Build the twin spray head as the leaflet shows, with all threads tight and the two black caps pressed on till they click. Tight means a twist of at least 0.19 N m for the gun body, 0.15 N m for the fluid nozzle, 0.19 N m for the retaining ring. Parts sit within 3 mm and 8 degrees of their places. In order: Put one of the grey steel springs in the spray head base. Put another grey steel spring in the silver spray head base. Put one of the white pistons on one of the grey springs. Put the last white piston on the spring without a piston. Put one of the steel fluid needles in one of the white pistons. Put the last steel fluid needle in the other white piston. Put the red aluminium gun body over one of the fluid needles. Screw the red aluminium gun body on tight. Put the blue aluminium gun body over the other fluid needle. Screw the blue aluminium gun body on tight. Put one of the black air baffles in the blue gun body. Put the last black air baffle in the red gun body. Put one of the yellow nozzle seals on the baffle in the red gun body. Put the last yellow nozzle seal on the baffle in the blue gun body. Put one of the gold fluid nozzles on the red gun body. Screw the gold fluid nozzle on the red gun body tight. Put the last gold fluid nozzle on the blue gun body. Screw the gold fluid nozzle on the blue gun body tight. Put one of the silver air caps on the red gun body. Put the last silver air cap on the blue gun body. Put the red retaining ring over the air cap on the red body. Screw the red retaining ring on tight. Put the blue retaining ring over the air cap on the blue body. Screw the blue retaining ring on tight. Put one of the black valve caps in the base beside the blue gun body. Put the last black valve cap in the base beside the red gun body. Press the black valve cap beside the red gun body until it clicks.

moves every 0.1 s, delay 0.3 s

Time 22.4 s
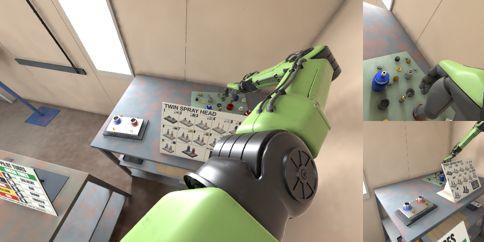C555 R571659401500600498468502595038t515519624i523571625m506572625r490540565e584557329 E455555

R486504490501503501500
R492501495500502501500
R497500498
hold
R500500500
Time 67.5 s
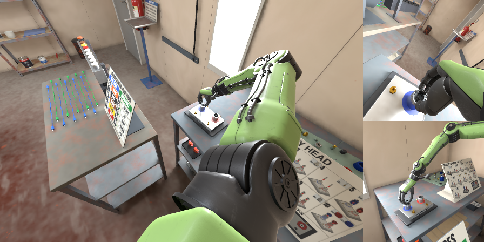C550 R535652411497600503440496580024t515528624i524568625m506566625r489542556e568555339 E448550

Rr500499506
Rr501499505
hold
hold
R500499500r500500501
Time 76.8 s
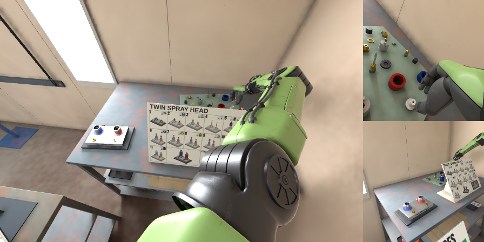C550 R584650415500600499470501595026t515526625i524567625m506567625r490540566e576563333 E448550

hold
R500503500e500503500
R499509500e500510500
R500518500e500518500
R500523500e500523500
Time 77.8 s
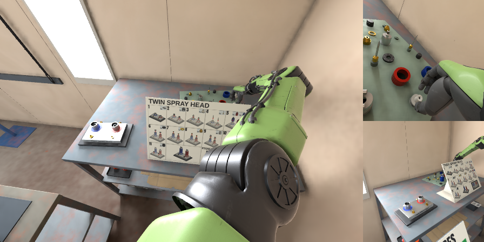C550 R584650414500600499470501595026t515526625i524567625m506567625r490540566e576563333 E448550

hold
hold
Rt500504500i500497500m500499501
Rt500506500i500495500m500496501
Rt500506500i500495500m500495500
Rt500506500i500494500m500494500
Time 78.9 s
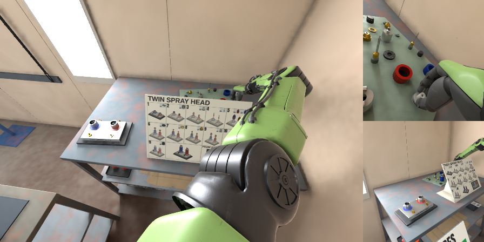C550 R584650415500600499470501595010t515535625i524559626m506560626r490540566e577563333 E448550

Rt501511496i499496498m500496497r500500497
Rt501510497
Rr500500497
Rr500500497
hold
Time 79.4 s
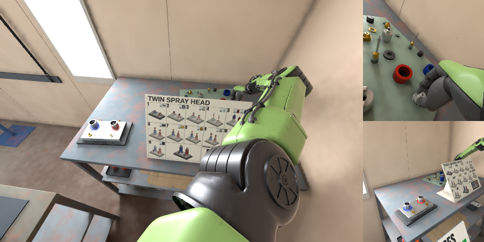C550 R584650415500600499470501595005t515537624i524557625m507558625r490540565e576563333 E448550

Rr500500497
hold
R500497500r500501497
R500492500e500493500
R499486500e500486500
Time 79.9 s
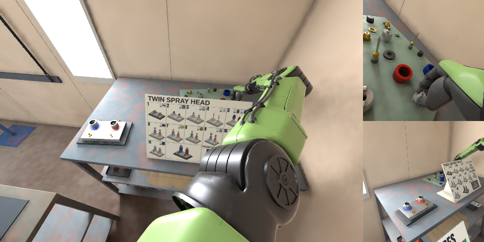C550 R584650415500600499470501595005t516537624i524557625m507558625r490540560e576563333 E448550

R499480499r500501498e500481500
R499474499e499477501
R500470499e499475501
R500471499e499476501
R500475498e500477500
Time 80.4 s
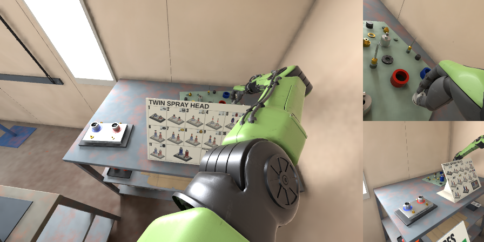C550 R584650415500600499470501595005t516537624i524557625m507558625r490542556e576564333 E448550

R499476498e500477500
R499476498e500477500
R499475498e500477500
R499476498e500477500
R499476498e500477500
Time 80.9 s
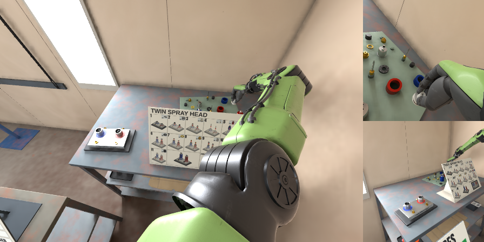C550 R584649415500600499470501595005t516537624i524557625m507558625r490542556e576564333 E448550

R499474498e500477500
R500474498e500477500
R499475498e500477500
R499477498e500477500
R499481498e501478499
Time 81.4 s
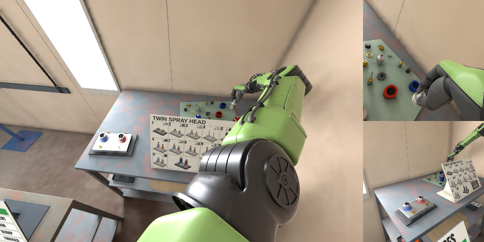C550 R584649415499600498470501595005t516537624i524557625m507558625r490542556e576564333 E448550

R500487499e501485499
R500494499e501493499
hold
hold
hold
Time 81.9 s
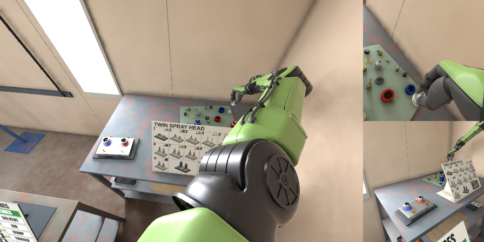C550 R584650414500600499470501595005t516537624i524557625m507558625r490542556e577563333 E448550

hold
hold
B500500505
B500500515
B500500529
R497499501 B500500542
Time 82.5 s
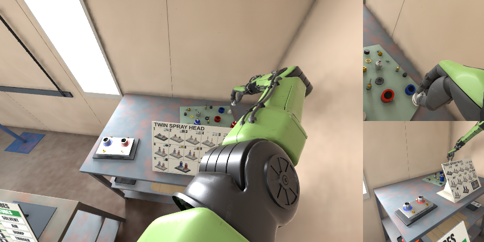C550 R584650414500600499470501595005t516537624i524557625m507558625r490542556e577563333 E448550

B500500553
R497499501 B500500562
B500500569
R499500500 B500500575
B500500579
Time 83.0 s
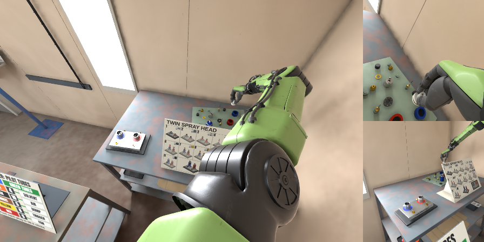C550 R584650415500600499470501595005t516537624i524557625m507558625r490542556e579563331 E448550

B500500581
R499499500 B500500581
Rt501508497i498495498m499496499r499501500 B500500578
B500500573
B500500566
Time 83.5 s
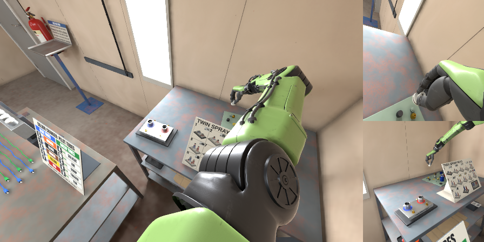C550 R583650415500600499470501595005t516537624i524557625m507558625r490542556e580563331 E448550

B500500558
R501500499 B500500548
B500500537
R502500499 B500500524
B500500512
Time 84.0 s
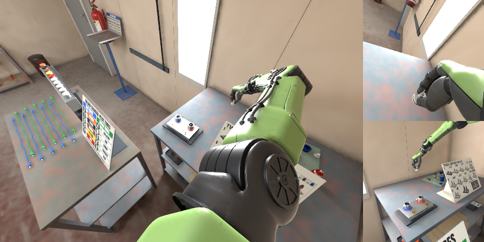C550 R583650415500600499470501595005t516537624i523557625m506557625r489543556e578563332 E448550

R503500499
hold
hold
hold
hold
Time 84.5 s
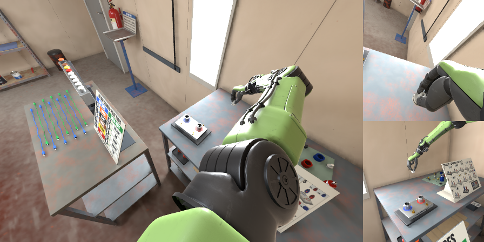C550 R584650414500600499470501596005t516537624i523557625m506557625r489543556e576563333 E448550

R494502499500499500500
R487506497500497500500
R478509496500495500500
R470511495499494500500
R463513492499493500500
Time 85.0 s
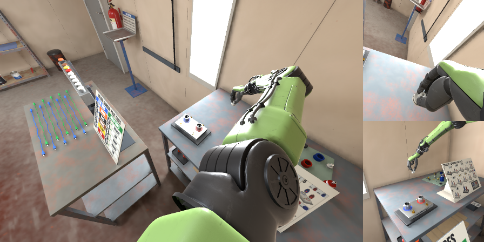C550 R583651414500600499469501595005t516537624i523557625m506557625r489543556e577563333 E448550

R459514489499492501500
R457513488500491501500
R457511486500491501500
R458509484499491501500
R458508482499491501500t500508498
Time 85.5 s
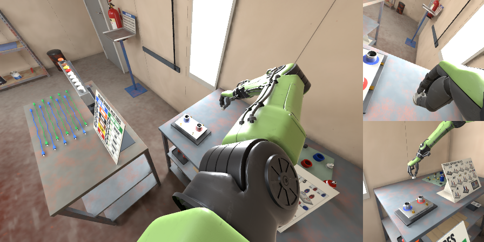C550 R565657410500600498458502591005t516537624i523557625m506557625r489543556e575562334 E448550

R458507481500491500500
R459505480500491500500
R463503481500492501500
R469503482500493501500
R477502485500494501500
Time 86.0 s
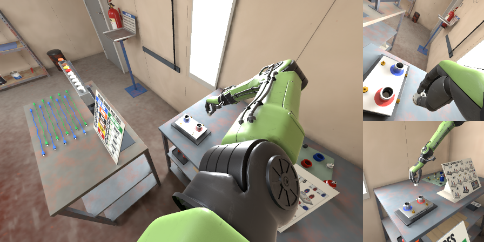C550 R544662401500600498444502583005t515537624i523557625m506557625r489543556e573560336 E448550

R484501489500496501500
R492500494
R497500498499499500500
hold
hold
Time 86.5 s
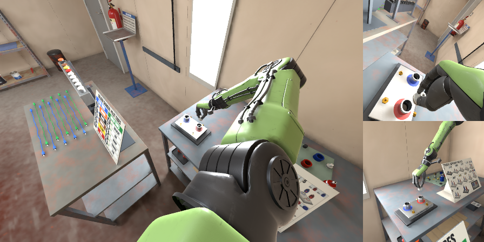C550 R531663394499600498436501577005t515537624i523557625m506557625r489543556e572559337 E448550

R500500500
R500505499e501506499
R500513499e501513499
R500519500e501520500
R500519501e500519500
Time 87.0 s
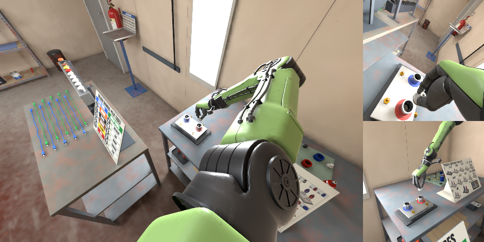C550 R530663394499600497435502576005t515537624i523557625m506557625r489543556e571559337 E448550

R500513501e500514500
hold
hold
hold
hold
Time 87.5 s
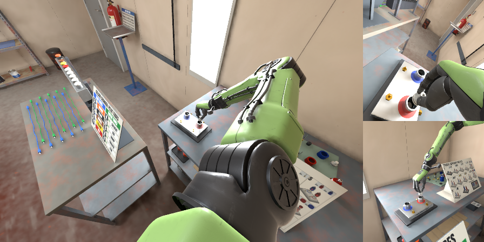C550 R531663393499600497435502576005t515537624i523557625m506557625r489543556e572559337 E448550

hold
R500501499
R500501498
hold
hold
Rt499508498i500496499m500496498
